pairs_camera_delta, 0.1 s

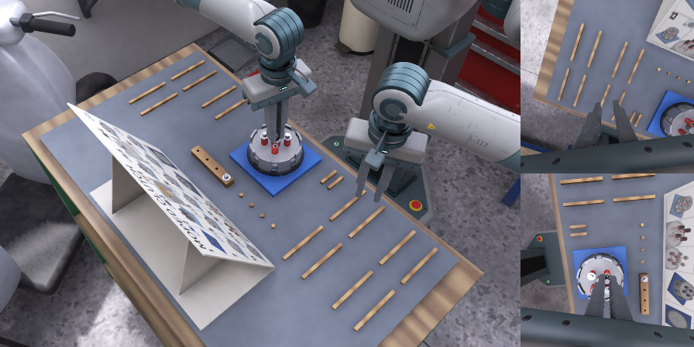R 33 -87 1021, 1 59 80, -88 39 -28, 10. L 208 35 902, 1 59 81, -95 -25 19, 24. Camera 909, -1 -59 -81

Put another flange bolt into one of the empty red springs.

R: position x=+0 y=+3 z=+4 rotation rx=+0.1 ry=+0.0 rz=+0.2 grip=-9 | L: position x=+0 y=+0 z=+0
